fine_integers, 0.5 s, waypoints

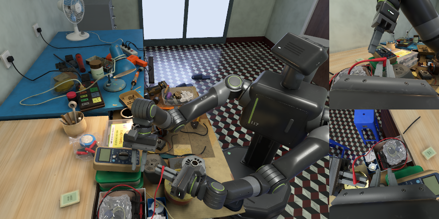R 713 -296 871, 43 21 -88, 48 -88 2, 20. L 661 -244 841, 17 -99 -1, -97 -17 -15, 7. Camera 1006 46 1496, -61 -47 -64, -62 78 1
71314,-29560,87057,-28618,-7346,-7331,1983,66080,-24352,84070,12799,-12571,14380,708

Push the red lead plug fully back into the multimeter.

67452,-29902,88077,-28051,-7910,-8248,1983,66527,-28296,83763,12850,-12592,14308,0
